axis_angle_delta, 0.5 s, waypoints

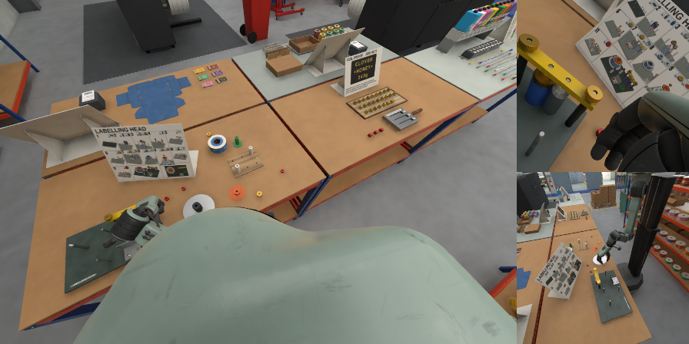R 461 260 131, -7 -1 -100, 100 5 -7, 36, tips 19 29 148, 31 84 150, 8 84 150, -13 49 79. Base. Head -26 59. Camera 90 -30 859, 45 -23 -86, -45 -89 0

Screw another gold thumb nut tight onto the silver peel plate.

position: 1.6 -18.8 -0.2; rotation: 0.11 -0.98 -0.15 1.6; gripper: 3.5; thumb: 0.0 0.0 0.0; index: 0.0 0.0 0.0; middle: 0.0 0.0 0.0; ring: 0.0 0.0 0.0
base: 0.0 0.0 0.0
